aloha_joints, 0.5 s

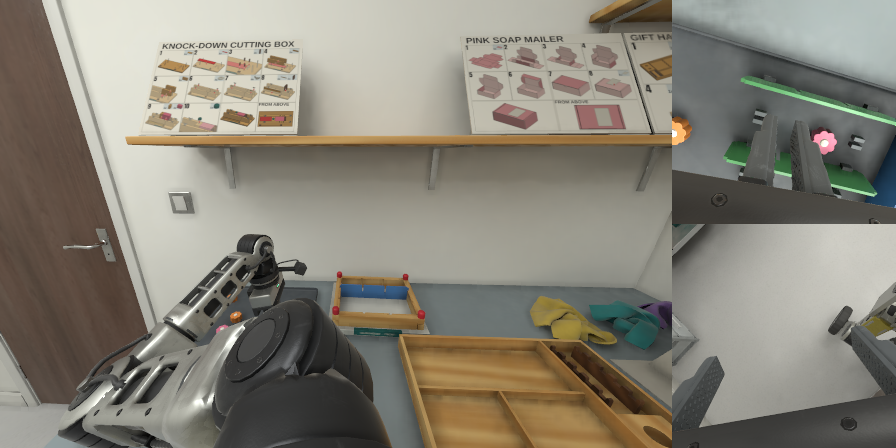R joints 145 53 -123 120 -51 115 -169, 272 -289 326, -32 -34 -88, -73 68 0, 110. L joints -58 20 93 112 -106 108 -61, -5 568 115, 17 -2 -99, -16 -99 -1, 13. Torso joints 466. Base. Head 80 18. Camera 56 92 523, 17 94 -31, 98 -17 0
[-1.007, 0.351, 1.620, 1.946, -1.848, 1.887, -1.057, 0.12, 2.534, 0.931, -2.143, 2.098, -0.898, 2.014, -2.947, 1.00, 0.466, 0.000, 0.000, 0.000, 1.395, 0.312]

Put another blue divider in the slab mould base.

[-1.025, 0.005, 1.694, 2.170, -1.806, 1.909, -1.225, 0.12, 2.533, 0.932, -2.144, 2.099, -0.899, 2.012, -2.947, 1.00, 0.466, 0.000, 0.000, 0.000, 1.394, 0.312]
